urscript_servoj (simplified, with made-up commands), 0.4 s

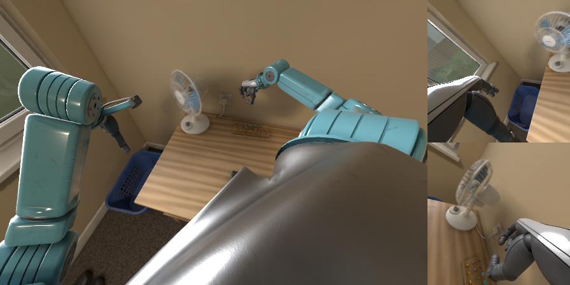R joints -18 64 27 94 59 -56 12, 401 -598 307, 4 -1 -100, 95 -30 4, 14, tips 17 26 107, 17 67 108, 6 44 74. L joints 55 -10 -46 97 5 -115 48, 471 -43 429, 0 0 -100, -100 0 0, 96, tips 15 12 123, 21 -106 124, 4 -106 125. Torso joints 454. Base. Head -45 52. Camera 81 -53 754, 43 -43 -79, -71 -71 0
right: servoj([-0.3189, 1.1181, 0.4630, 1.6446, 1.0236, -0.9855, 0.2113])
right: rq_move(218)
right: set_thumb([0.017, 0.026, 0.107])
right: set_index([0.017, 0.067, 0.108])
right: set_middle([0.006, 0.044, 0.074])
left: servoj([0.9610, -0.1757, -0.7941, 1.6935, 0.0842, -2.0098, 0.8425])
left: rq_move(0)
left: set_thumb([0.015, 0.012, 0.123])
left: set_index([0.021, -0.106, 0.124])
left: set_middle([0.004, -0.106, 0.125])
set_torso([0.454])
set_base([0.000, 0.000, 0.0000])
set_head([-0.7853, 0.9146])

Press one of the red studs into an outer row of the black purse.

right: servoj([-0.1422, 1.2221, 0.3148, 1.4003, 1.0917, -0.9283, 0.1823])
right: rq_move(223)
right: set_thumb([0.017, 0.027, 0.106])
right: set_index([0.017, 0.065, 0.108])
right: set_middle([0.006, 0.044, 0.075])
left: servoj([0.9628, -0.1765, -0.7933, 1.6937, 0.0846, -2.0121, 0.8422])
set_base([0.000, 0.000, -0.0003])
